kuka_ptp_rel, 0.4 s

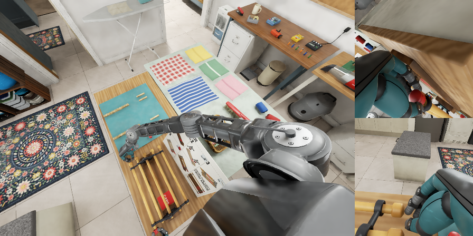R joints 46 4 -76 45 98 -45 -34, 481 100 918, -42 21 -88, 50 87 -4, 5, tips 15 37 124, 24 56 126, 6 57 125, -10 40 66. L joints 6 60 -115 90 -123 -70 34, 92 243 918, 95 -31 2, 27 87 42, 14, tips 15 -34 124, 25 -64 125, 6 -62 125, -10 -44 55. Torso joints 592. Base. Camera 201 -45 1733, 28 -31 -91, -74 -67 0

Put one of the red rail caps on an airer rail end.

R: PTP_REL {A1 -0.02, A2 0.11, A3 -0.02, A4 0.15, A5 -0.03, A6 0.01, A7 0.06}
R: GRIP(5.3)
L: PTP_REL {A1 -0.08, A2 -0.19, A3 0.07, A4 0.14, A5 0.14, A6 0.17, A7 -0.29}
L: GRIP(0.0)
